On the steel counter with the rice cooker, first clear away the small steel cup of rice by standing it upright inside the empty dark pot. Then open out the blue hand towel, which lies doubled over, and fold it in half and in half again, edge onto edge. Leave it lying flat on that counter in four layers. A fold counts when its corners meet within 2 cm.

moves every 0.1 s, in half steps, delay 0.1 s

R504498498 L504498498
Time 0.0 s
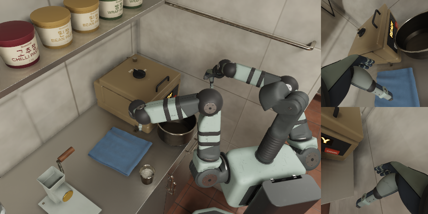C545 R575709501500600499480501598080t513490603i518589604m503590605r489590602e634657436 L487710432499600500519500402080t513510603i518411604m503411605r489410602e549641393

L505502491500506500500
L510508481502514500500e483504508
L512514470504524500500e474504505
L513520462504530500500e467502492
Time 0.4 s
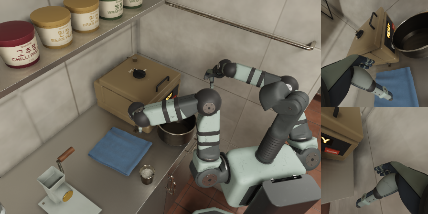C545 R575708501500600499480501598080t513490603i518589604m503590605r489590602e634657436 L488711430500600501512501401080t513510603i518411604m503411605r489410602e548641394

R502500498 L515520458504534500500
L517520456502534498500
L519522457502534498500
L517522458504534500500e464502468
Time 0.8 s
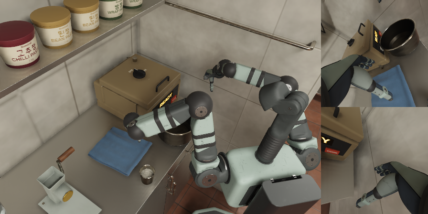C545 R575708500500600499480501598080t513490603i518589604m503590605r489590602e634657436 L491716421501600503488503401080t513510603i518411604m503411605r489410602e540641390

L517522458504536500500
L517522456502534498500
L517522458502534498500
L517522458504534500500
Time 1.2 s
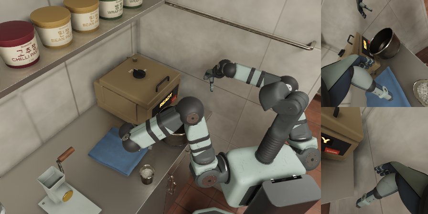C545 R575709501500600499480501598080t513490603i518589604m503590605r489590602e634657436 L494721412503600505462506407080t513510603i518411604m503411605r489410602e533642384

L517524456504534500500
L516528454502534500500e468512486
L516538450502532500500e465514492
L515552444502530500500
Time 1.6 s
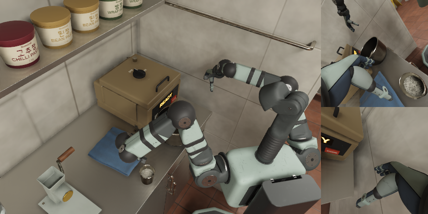C545 R575709501500600499480501598080t513490603i518589604m503590605r489590602e634657436 L497728402505600507438508422080t513510603i518411604m503411605r489410602e524645381

L511556446500520500500
L507552457
L505536473
L504514487500500500500
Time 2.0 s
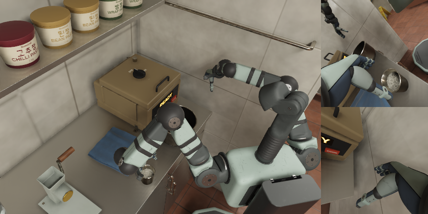C545 R575709501500600499480501598080t513490603i518589604m503590605r489590602e635657436 L498739393506600506431509428080t513510603i518411604m503411605r489410602e517649384

hold
hold
L502498500
hold
hold
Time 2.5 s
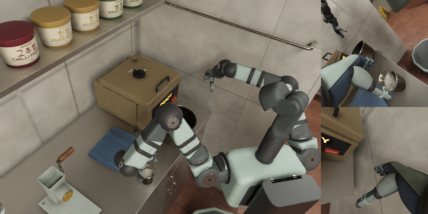C545 R575709501500600499480501598080t513490603i518589604m503590605r489590602e635657436 L499740392506600507431509428080t513510603i518411604m503411605r489410602e516649384

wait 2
L504496498
hold
L504498498
hold
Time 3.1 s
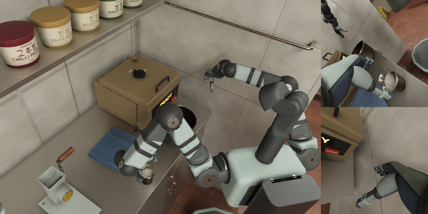C545 R575709501500600499480501598080t513490603i518589604m503590605r489590602e635657436 L499739392506600507431509428080t513510603i518411604m503411605r489410602e517649384

hold
L504520500
L506542499
L506550499
L506550499
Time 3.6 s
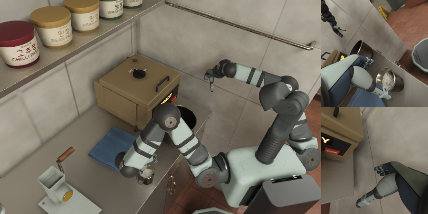C545 R575709501500600499480501598080t513490603i518589604m503590605r489590602e635657436 L499744392506600507431509428080t513510603i518411604m503411605r489410602e514651385

L506548497
L508542497
L506526497
hold
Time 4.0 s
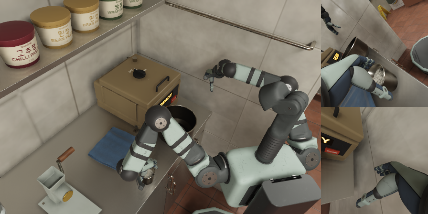C545 R575709501500600499480501598080t513490603i518589604m503590605r489590602e635657436 L500755392506600507431509428080t513510603i518411604m503411605r489410602e507658388

hold
hold
Lt500497501i500503501m500503500r500504500
Lt500496501i500505501m500505500r500505500
Lt500495501m500505500r500505500
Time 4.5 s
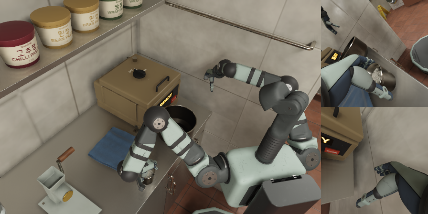C545 R575709501500600499480501598080t513490603i518589604m503590605r489590602e635657436 L500756392506600507431509428080t513510603i518411604m503411605r489411602e507658388

Lt500495500i500505500m500505500r500505500
Lt500494500i500505500m500505500r500505500
Lt500495500i500505500m500505500r500505500
Lt500494500i500505500m500505500r500505500
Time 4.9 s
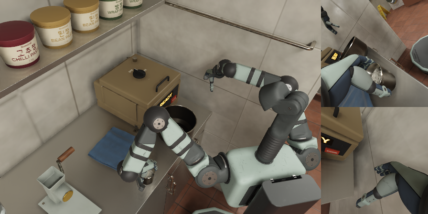C545 R575709501500600499480501598080t513490603i518589604m503590605r489590602e635657436 L500756392506600507431509428072t513503604i518419605m503418605r490418602e507658388

Lt500494500i500505500m500505500r500505500
Lt500495500i500505500m500505500r500505500
Lt500494500i500505500m500505500r500505500
Lt500495500i500505500m500505500r500505500
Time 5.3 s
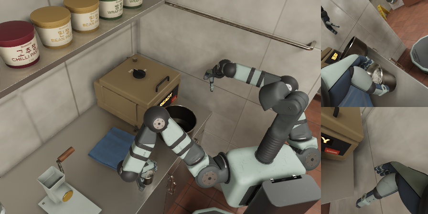C545 R575709501500600499480501598080t513490603i518589604m503590605r489590602e635657436 L500756393506600507431509428060t513496604i518425605m503423605r490424602e507658388

Lt499500500i500505500m500499500r500499500
Lt500492500i500503500m500502500r500501500
Lt500484500i500506500m500504500r500502500
Lt501476498i500509500m500506500
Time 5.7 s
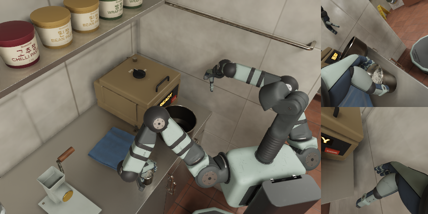C545 R575709501500600499480501598080t513490603i518589604m503590605r489590602e635657436 L500756392506600507431509428058t513497604i518428605m503424605r489425602e507658388

Lt501478498i499510499m500506499r500503500
Li499511499m500508499r500504500
hold
Lt500479497m501508499r501504500
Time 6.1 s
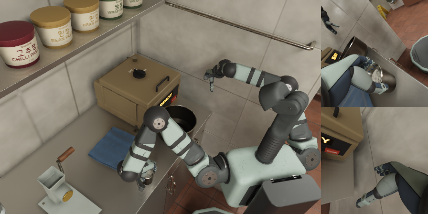C545 R575709501500600499480501598080t513490603i518589604m503590605r489590602e635657436 L500756392506600506431509428054t514493605i518429605m503425605r489425602e507658388

hold
hold
R504494498 L502494500
R504484498e496488500 L502484500e498488502
R502470498e496472502 L504470498e498472502
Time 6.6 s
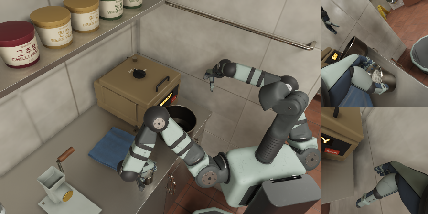C545 R575708501500600499480501598080t513490603i518589604m503590605r489590602e635656436 L500755393506600506431509428054t514494605i518429605m503425605r489425602e507657388

R502458498e496462500 L504456498e498460502
R504448498e494458497 L504444498e506452499
R504448498e494458497 L502446498e506452499
R504450498e496460499 L502450498t499479497e502456498
